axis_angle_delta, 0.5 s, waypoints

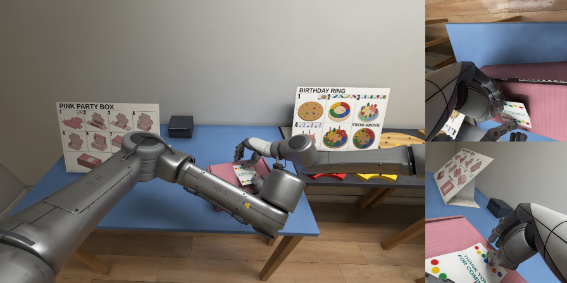R 619 -112 900, 11 38 -92, 71 62 34, 13, tips 16 36 134, 25 65 135, 7 65 136, -11 65 132. L 519 -149 912, 85 32 -42, 13 65 75, 0, tips 18 -49 132, 27 -62 135, 8 -61 135, -11 -65 131. Base. Head 0 41. Camera 140 -2 1428, 75 0 -66, 0 -100 0

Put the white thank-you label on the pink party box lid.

right position: 0.0 0.0 0.0; gripper: 1.5; thumb: -0.1 -0.3 0.1; index: 0.0 0.0 0.0
left position: -1.7 -0.4 0.1; gripper: 1.5; thumb: -0.2 1.3 0.2; index: -0.2 -0.7 0.0; middle: -0.1 -0.5 0.0; ring: 0.0 -0.3 0.0
base: 0.0 0.0 0.0
